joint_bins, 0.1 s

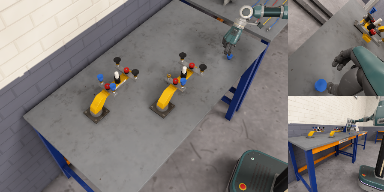R joints 91 69 -99 85 127 -68 -75, 515 -306 946, 0 1 -100, 16 99 1, 37, tips 15 22 124, 24 75 125, 6 74 125, -10 41 65, -22 39 59. Torso joints 689. Base. Camera 373 950 2155, 29 -50 -82, -88 -48 -2

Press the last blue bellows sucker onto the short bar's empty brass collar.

126 129 128 126 129 128 124 110 128 128 128 128 129 128 128 128 128 128 128 128 128 128 129 128 128 128 128
